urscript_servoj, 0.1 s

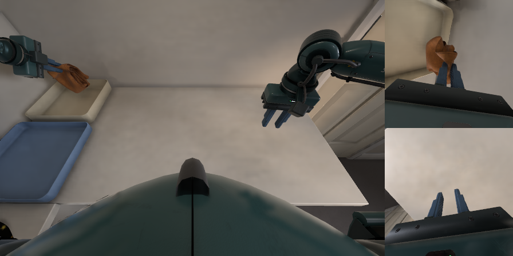R joints 100 60 -98 120 -85 88 -112, 391 -240 914, 0 0 -100, 14 99 0, 28. L joints 65 67 -53 75 75 -57 92, 620 506 964, 70 -2 -71, 71 -2 70, 10. Torso joints 327. Base. Head 0 52. Camera 105 0 1248, 62 0 -78, 0 -100 0
servoj([1.7466, 1.0468, -1.7084, 2.0896, -1.4921, 1.5407, -1.9632]) # right
rq_move(190) # right
servoj([1.1399, 1.1734, -0.9169, 1.3112, 1.3158, -0.9874, 1.6133]) # left
rq_move(233) # left
set_torso([0.327])
set_base([0.000, 0.000, 0.0000])
set_head([0.0007, 0.8996])

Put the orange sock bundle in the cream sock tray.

servoj([1.7466, 1.0480, -1.7083, 2.0903, -1.4921, 1.5406, -1.9636]) # right
servoj([1.1423, 1.1509, -0.9226, 1.2669, 1.3039, -0.9940, 1.6061]) # left
rq_move(242) # left
set_base([0.000, 0.000, -0.0001])
set_head([0.0033, 0.8978])
